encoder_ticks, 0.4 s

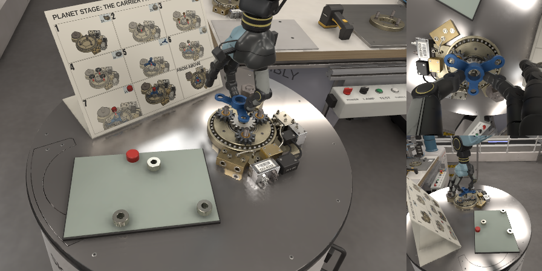R joints -31 49 18 70 -15 64 -69, 684 542 118, -1 0 -100, -48 88 0, 32, tips 0 -29 175, 30 95 176, 0 26 178, -30 94 176. Torso joints 625. Base. Camera 508 -99 584, 10 73 -67, 99 -8 7
1694,2603,2251,2841,1881,2775,1264,32,0,-29,175,30,95,176,0,26,178,-30,94,176,625,0,0,2048

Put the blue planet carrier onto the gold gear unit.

1685,2631,2237,2807,1882,2768,1300,17,0,-16,171,30,95,176,0,5,170,-30,94,176,625,0,0,2048
